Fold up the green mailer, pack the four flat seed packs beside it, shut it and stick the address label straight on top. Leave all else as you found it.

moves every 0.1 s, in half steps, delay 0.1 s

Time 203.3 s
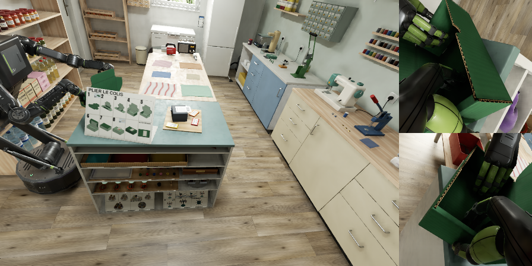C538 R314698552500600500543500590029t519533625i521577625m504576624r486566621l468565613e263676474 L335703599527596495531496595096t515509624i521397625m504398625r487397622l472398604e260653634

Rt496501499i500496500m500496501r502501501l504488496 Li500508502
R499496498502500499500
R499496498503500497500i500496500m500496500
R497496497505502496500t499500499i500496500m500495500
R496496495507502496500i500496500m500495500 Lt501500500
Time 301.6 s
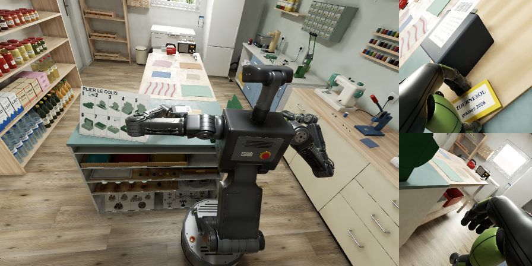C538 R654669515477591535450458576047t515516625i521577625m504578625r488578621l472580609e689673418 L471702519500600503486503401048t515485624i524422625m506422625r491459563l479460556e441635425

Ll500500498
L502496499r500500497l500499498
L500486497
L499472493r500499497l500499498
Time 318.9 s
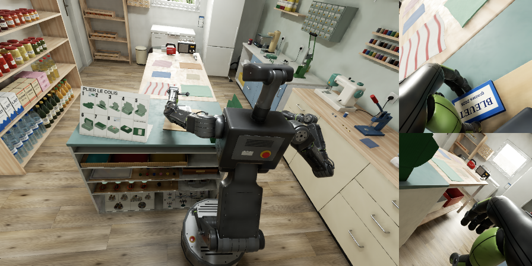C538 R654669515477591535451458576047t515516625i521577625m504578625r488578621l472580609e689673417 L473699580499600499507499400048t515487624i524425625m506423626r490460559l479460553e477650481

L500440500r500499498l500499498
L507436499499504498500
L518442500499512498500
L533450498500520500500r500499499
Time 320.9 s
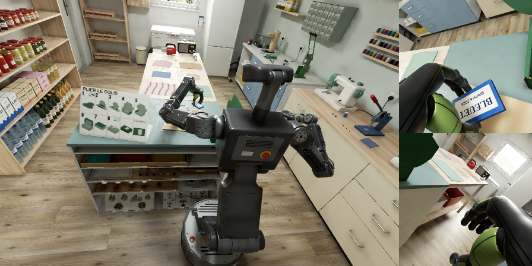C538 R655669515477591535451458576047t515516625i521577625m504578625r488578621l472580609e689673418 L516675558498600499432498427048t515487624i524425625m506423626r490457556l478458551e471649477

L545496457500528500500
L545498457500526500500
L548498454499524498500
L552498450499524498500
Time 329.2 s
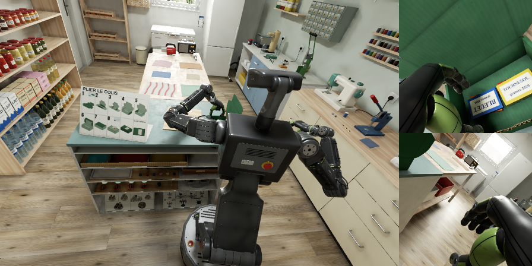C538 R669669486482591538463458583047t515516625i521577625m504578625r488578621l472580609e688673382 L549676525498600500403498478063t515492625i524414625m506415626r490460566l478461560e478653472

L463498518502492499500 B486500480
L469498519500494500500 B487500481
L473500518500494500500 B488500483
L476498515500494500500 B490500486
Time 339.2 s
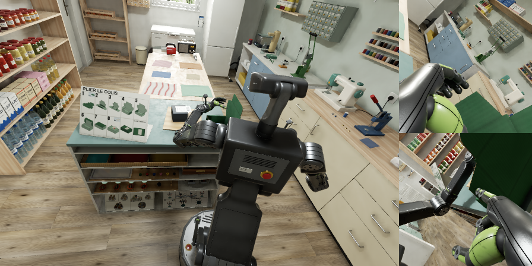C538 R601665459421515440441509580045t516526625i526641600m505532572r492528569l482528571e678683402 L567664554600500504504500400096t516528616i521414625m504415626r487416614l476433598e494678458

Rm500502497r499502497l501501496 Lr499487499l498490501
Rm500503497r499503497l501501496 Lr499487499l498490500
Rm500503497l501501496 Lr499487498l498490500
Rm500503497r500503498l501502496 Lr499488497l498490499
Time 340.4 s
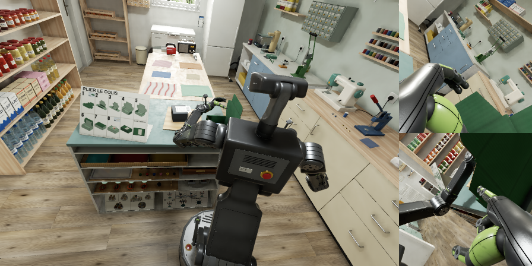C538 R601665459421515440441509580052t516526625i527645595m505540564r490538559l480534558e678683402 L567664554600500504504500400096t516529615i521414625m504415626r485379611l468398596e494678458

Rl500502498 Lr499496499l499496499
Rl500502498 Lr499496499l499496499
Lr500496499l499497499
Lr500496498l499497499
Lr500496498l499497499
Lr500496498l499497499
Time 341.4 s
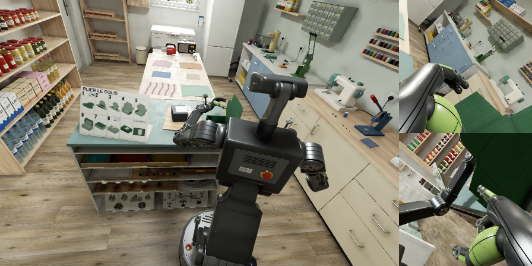C538 R601665459421515440441509580052t516526625i527646594m505540564r490538559l479537554e678683402 L567664554600500504504500400096t516528616i521414625m504415626r484364605l464385592e494678458

R490498495 L515498495500504500500r500497498l500497498
R490498495 L517498496500506500500r499496497l499497497
R490500495 L520498496500506500500l499497497
R492500494 L520496496500504500500
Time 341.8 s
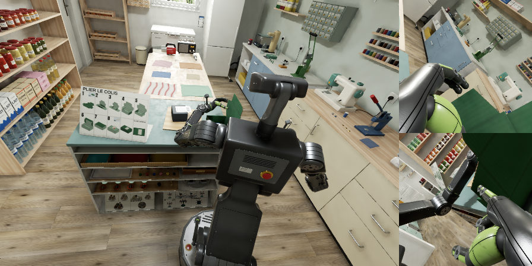C538 R599665459421515440441509580052t516526625i527646594m505540564r490538559l479537554e677683402 L571664554600500500500500400096t516528616i521414625m504415626r483359602l463381589e496678459

R490498495 L519496494r500499499l500499499
R490498495 L518496493500502500500l500499500
R492498494 L511498491l500499500
R493500495 L505498490l500499499
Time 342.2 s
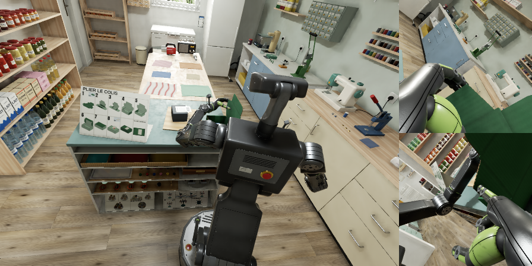C538 R597665458421515440441509580052t516526625i527646594m505540564r490538559l479537554e677684402 L574664553600500499499500400096t516528616i521414625m504415626r483358601l463379588e498678460

L501498492l500499499
hold
R500498497 Li499501500
Li499502500
Li499503500
R494498500 L496498495
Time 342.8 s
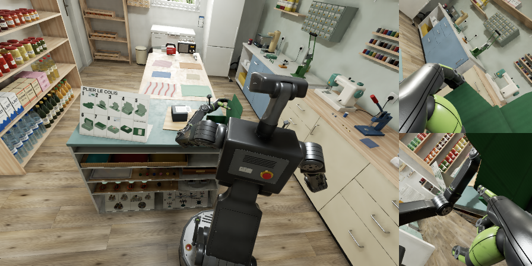C538 R596665458421515440441509580052t516526625i527646594m505540564r490538559l479537554e676684402 L574664552600500499499500400096t516528616i521414625m504415626r483358601l463378587e497679459

R487498500 L494496492i500503500
R483496499 L488496492500496500500i501502500
R480496496 L484496493500492500500i501500500
R481498493 L482500494500490500500i502498500
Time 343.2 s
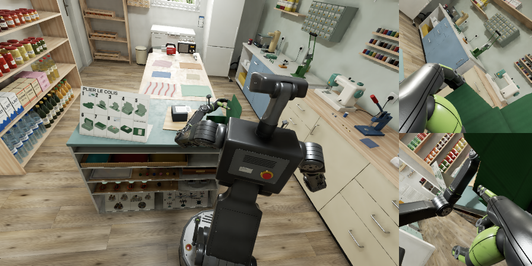C538 R594665458421515440441509580052t516526625i527646594m505540564r490538559l479537554e675684403 L573664551600500500500500400096t516528616i521416625m504415626r483358601l463378587e496679458

R482498494 L485500495500490500500i501496500e480498488
R482498497i500500499 L485500495500488500500i500498500
R483498499i500502497 L485500495500486500500i499500500
R485500497i500504495 L486502493500484500500
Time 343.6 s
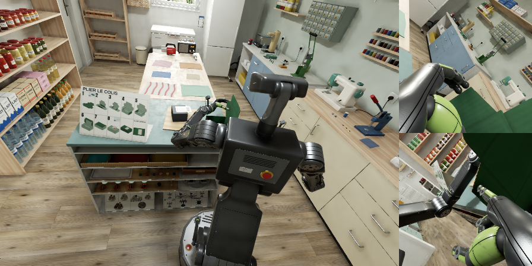C538 R590665457421515440441509580051t516526625i527645595m505540564r490538559l479537554e673685404 L569665551600501510510500400096t516528616i522413625m504415626r483358601l463378587e489678455

R487500498i501504495 L488498492502484499500e475496490
R489500499i501503495 L491498487500484500500
R487500500i501502497 L494498487500484500500e505520478
R487500500i501503495 L495494488502486499500
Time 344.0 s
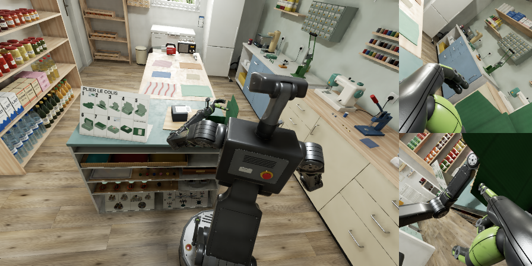C538 R587665457421515440441509580053t516526625i527648591m505540564r490538559l479537554e672686405 L566665550598501522522500402096t516528616i521414625m504415626r483358601l463378587e486680451

R490500501 L494498490502488499500
R493498501i500501499 L494500492500490500500
R494498500i499500501 L496500493500492500500
Ri498498504
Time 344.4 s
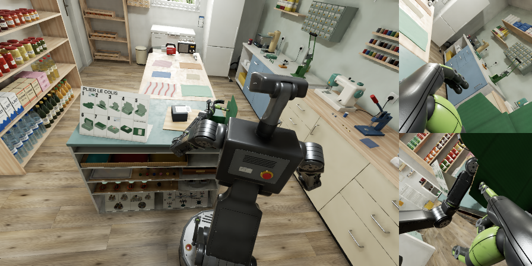C538 R585665458421515440441509580054t516526625i528650588m505540564r490538559l479537554e671686406 L565665548595500530530500405096t516528616i521414625m504415626r483358601l463378587e493687445

Ri498496507 L500498497
Ri498495507
Ri500495507
Ri502500500
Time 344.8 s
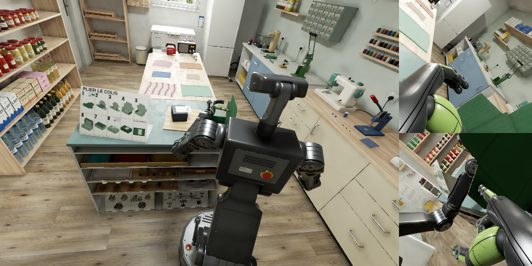C538 R584665458421515440441509580052t516526625i526646595m505540564r490538559l479537554e671686406 L565665548595500532532500405096t516528616i521414625m504415626r483358601l463378587e494687445

R503498497t499487500i499479518m500498517r500497516l502497512
R515494495t499475500i495450528m500525553r498519552l501503538 L495496494
R529492497501500502500t499468500i495464524m499558558r496561560l496535552 L489494491
R535490504508502503500t500475498i497487507m499567536r496568540l490569533 L487494488
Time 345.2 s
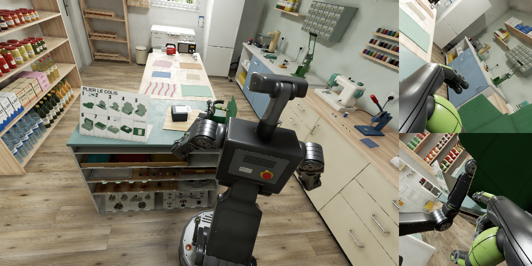C538 R586665458421515440441509580051t516514625i524621616m505539589r490535582l482533571e672686405 L564665548595500531531500405096t516528616i521414625m504415626r483358601l463378587e493687445

R534490513515504505500t500485498i499500501m499544508r499550509l492557510 L487494485499502498500
R528490521523506509500l497532493 L489494483500504497500
R519490526529506512500i500501499r501506499l500510495 L490492482502506496500
R513490531532506512500t500499500 L494492481502508496500
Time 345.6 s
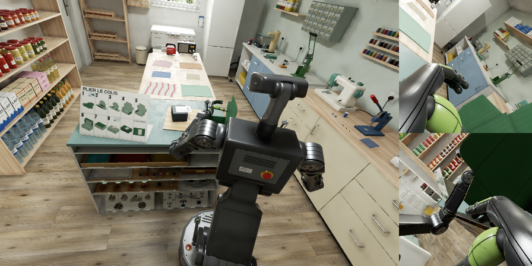C538 R593663462418519446444494582096t515488623i521605625m504606625r487605622l471601604e672686404 L561664545595499530530500405096t516528616i521414625m504415626r483358601l463378587e487686443

R510492533532506512500r500501500 L496492480500508497500
R506492535533506514500 L497492479499506496500
R503492534533508514500 L502492477500506494500
R501494536532508512500 L505492475502508496500
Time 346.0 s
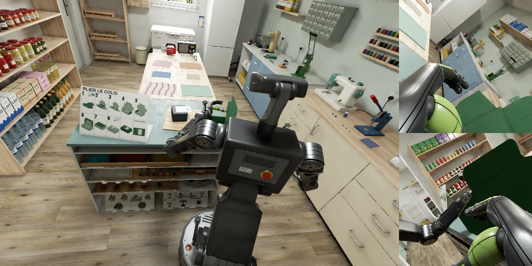C538 R595662470414523455449468580096t515487623i521601626m504606625r487607622l472604602e665690406 L561663540597495525525499403096t516528616i521414625m504415626r483358601l463378587e482683442

R497496537532506512500 L505492475500508497500
R496496538532506512500 L506490474500506497500
R494494536532508512500 L509490471502506496500
R493492532532508512500 L509490471502508496500
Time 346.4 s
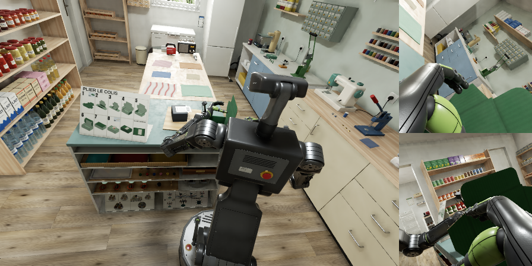C538 R594661479409524465458445572096t515487623i521601626m504606625r487607622l472604602e657692412 L562661535598493520520499402096t516528616i521414625m504415626r483358601l463378587e478681440

R493492529532508512500 L509492471502508496500
R492494528532506512500 L509490471502506496500
R490494525533506514500e473500523 L511490470499506496500
R491494523533508514500e484496521 L511490470499508496500
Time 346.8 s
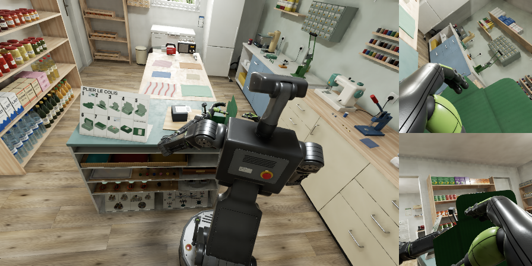C538 R592660487406522475468425558096t515487623i521601626m504606625r487607622l472604602e649693417 L564660529598490515515499401096t516528616i521414625m504415626r483358601l463378587e474679439

R493494522532508512500e490492522 L509492471502508496500
R490494522532506512500e490490525 L506494474502506496500
R488494523532506512500e489490528 L506494474500506497500
R488494523533508511500e485490529 L508494472
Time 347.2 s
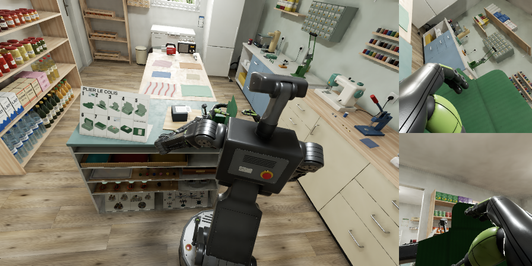C538 R589659493403517485479410539096t515487623i521601626m504606625r487607622l472604602e647691422 L565659523599486510510499400096t516528616i521414625m504415626r483358601l463378587e469675439

R488494523533508511500 L508492472
R485492523533506514500 L508494472
R484492524532506512500 L508494472
R481492527530508511500 L509496474
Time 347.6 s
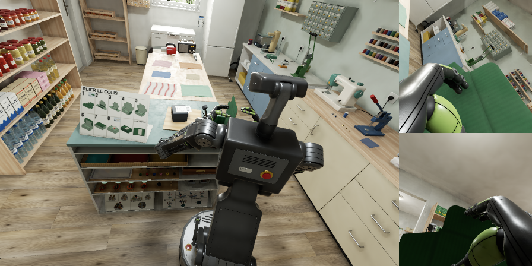C538 R587658498401511493488402519096t515487623i521601626m504606625r487607622l472604602e641689427 L566658518599486509509499400096t516528616i521414625m504415626r483358601l463378587e472680434

R480490525528506511500 L509496477
R474492519516504507500 L506496479
R472492511e493488516 L504496483
R483494501
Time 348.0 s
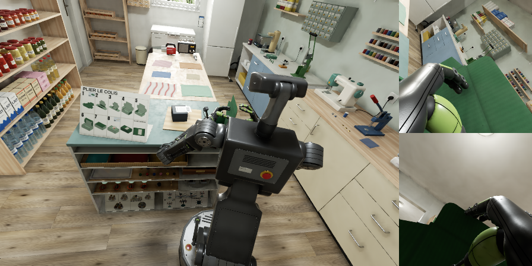C538 R581656504400504499496400501096t515487623i521601626m504606625r487607622l472604602e634685435 L568658514599486509509499400096t516528616i521414625m504415626r483358601l463378587e476685429

R496498498500500500500
hold
hold
hold
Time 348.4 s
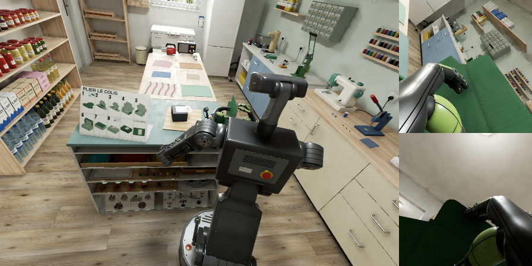C538 R579656505400504499496400500096t515487623i521601626m504606625r487607622l472604602e634684435 L568657513599486509509499400096t516528616i521414625m504415626r483358601l463378587e476685428

hold
R503496495 L505498496
R505496496
hold
hold
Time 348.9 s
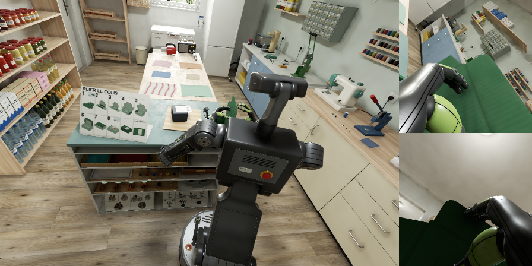C538 R579655505400504499496400500096t515487623i521601626m504606625r487607622l472604602e634685435 L568657513599486509509499400096t516528616i521414625m504415626r483358601l463378587e476685428

hold
R495500497501500502500 L505498496501500507500
R490500498e503498503 L507496496502500514500
R492498497500500497500 L506496498501500510500
R495494497501500492500e520494504
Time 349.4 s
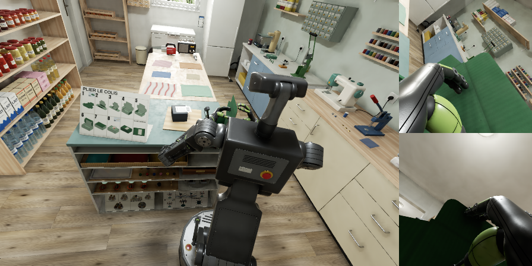C538 R578656505400503499497400500096t515487623i521601626m504606625r487607622l472604602e635684436 L569657513599492509509500400096t516528616i521414625m504415626r483358601l463378587e478687428

R495492497501500489500
R493494498500500487500
R492494497500500484500 Lm500499499
R492494497500500482500 Lt501498502
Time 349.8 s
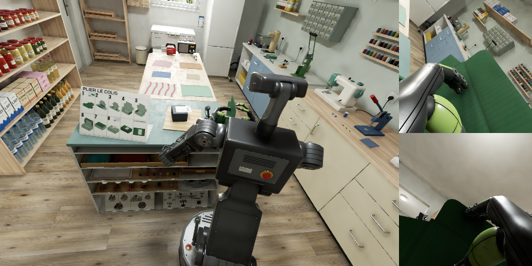C538 R576655505401512499488401500096t515487623i521601626m504607625r487607622l472604602e639683436 L569657513599493509509500400096t516528615i521414625m504415625r483358601l463378587e478686428

R492496497500500482500 Lt504498501
R492498497501500483500 Lt506499501m499499500
R492500497501500483500 Lt507501500m500500501
R490500498499500483500 Li499501500
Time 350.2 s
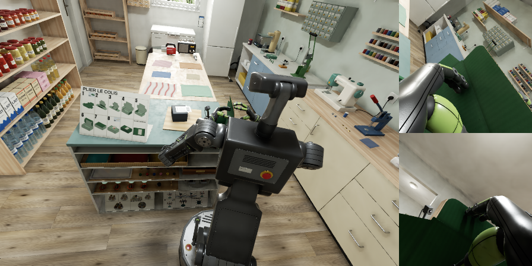C538 R575655505403525499475403500096t515487623i521602626m504608625r487607622l472604602e642681438 L569657513599492509509500400096t519527617i521414625m504414625r483358601l463378587e478686428

R490500498500500484500i500505498m501498501 Lt506501499
R493502498501500486500i500506498
hold
Ri500505498m500496501
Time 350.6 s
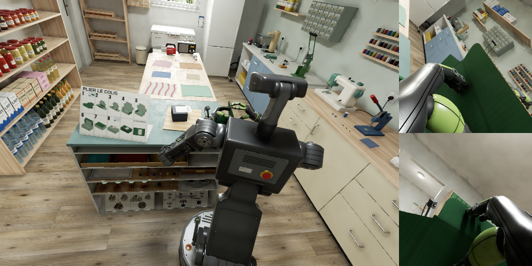C538 R573656505406534500466406500096t515488623i521605624m504609625r487607622l472604602e644680439 L568657513599492509509500400096t523528616i520415625m504414626r483358601l463378587e477686428

Ri500501500
Ri500499500m500495501
hold
R495506497500498494500
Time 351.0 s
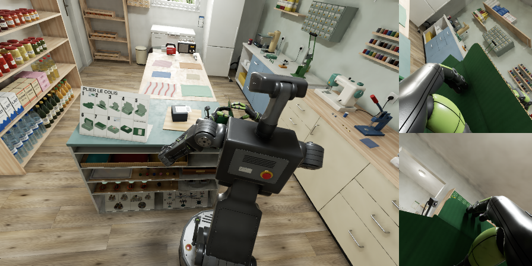C538 R573656505406534500466406500096t515488623i521606624m504608625r487607622l472604602e644680439 L568658513599492509509500400096t524528616i520415625m504414626r483358601l463378587e478686428

R492510497499498490500m500495502
R489510496500500487500m500494502
R492508497500500484500m500493502 L506498495
R495508497500500482500m500492501
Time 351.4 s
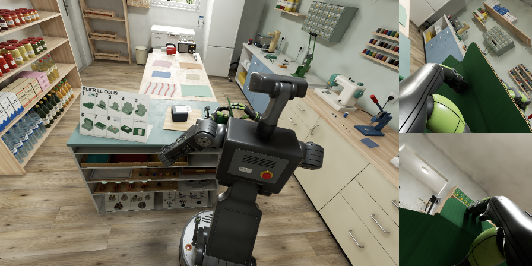C538 R572657505408540499460408500096t515488623i521606624m504609625r487607622l472604602e645679440 L568658513599492509509500400096t523528616i520415625m504414626r483358601l463378587e478686428

R495508497499500480500e522482510 L506500498
R495510497499500480500m500492501 L506502498
R496512498500500482500i500499501m500491502 L505506496i502500500m500501500
R497512497500500482500 L502508496t504500500
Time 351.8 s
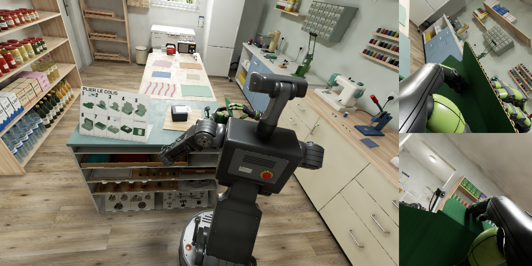C538 R571659505414551499449414500096t515488623i521607624m504608625r487607622l472604602e649676441 L569658512599492508508500400096t525528616i520415625m504414626r483358601l463378587e477686428

R497512497500500482500 L500508497t505500500i502499501
R500512497499500480500 L499506498t505500500i500500501
R504512499500500482500m500490501 L500504497t505500499i499500500
R506512498500500484500 L500504497t504500499
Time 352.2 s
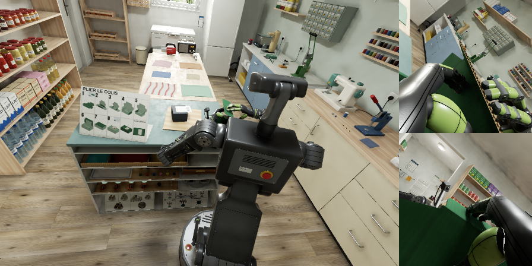C538 R571661505421561499439421500096t515488623i521607624m504608625r487607622l472604602e651673443 L568660512599492508508500400096t531528616i522414626m504415626r483358601l463378587e476685428

R506512498500500487500i501497501 Lt503500499
hold
R503504497499500496500 L500498497
Rm500491501
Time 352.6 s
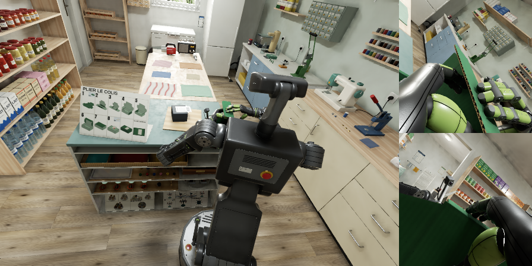C538 R572662505425566499434425500096t515488623i521606624m504606625r487607622l472604602e652672444 L568661512599492508508500400096t534528615i521414626m504415626r483358601l463378587e475685428

hold
R503502497m500492501
R506490498
R513474497m500493502 L500496497
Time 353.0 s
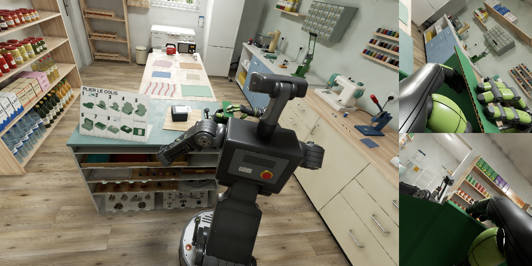C538 R572662505425567499433425500096t515488623i522605624m504605625r487607622l472604602e653671444 L568661512599492509509500400096t535528615i521414626m504415626r483358601l463378587e475685428

R529468497i499499500 L499496498
R543470495i499501500m500496501 L497498500
R556476492m500497500 L497498500
R562484489m500499500 L497498497
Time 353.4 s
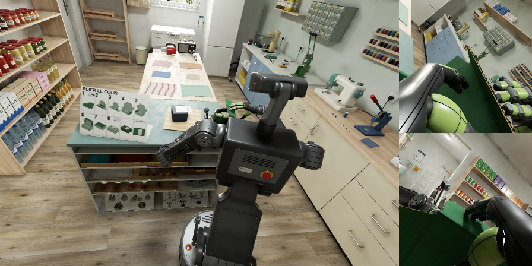C538 R578655504426567499433426500096t515488623i521605624m504601626r487607622l472604602e658669444 L567661513599493509508500400096t535528615i521414626m504415626r483358601l463378587e474684428

R545492485488504505500m500501500 L499498496
R527498485477508510500m500502500 L499498496
R517502486471510512500m500504499e519514476 L497498497500500503500
R512502487469512510500m500504499
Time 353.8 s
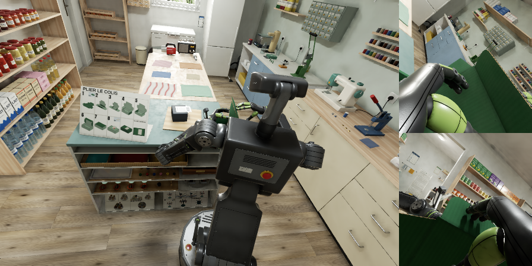C538 R587654502423563495437423512096t515488623i521605624m504602626r487607622l472604602e663671438 L567661512599493508508500400096t535528615i521414626m504415626r483358601l463378587e473683428

R512504487469512510500 L500498497
R514506488469512513500m500502500 L500498497501500502500
R512508490469512513500 L499498496
R509508489469512513500
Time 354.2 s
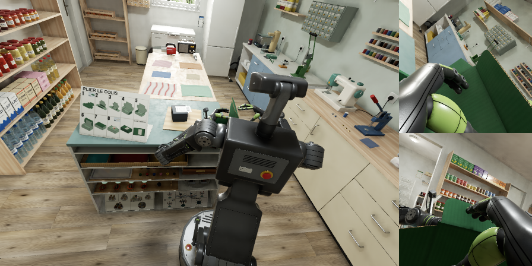C538 R589656499417554488446424535096t515488623i521605624m504606626r487607622l472604602e666675432 L566661512599494508509500400096t535528615i521414626m504415626r483358601l463378587e473683428

R511508491469512513500 L499498496500500503500
R509508492469512513500 L500498494
R508510494468512512500 L500500494
R508510494468514512500 L500500494500502500500
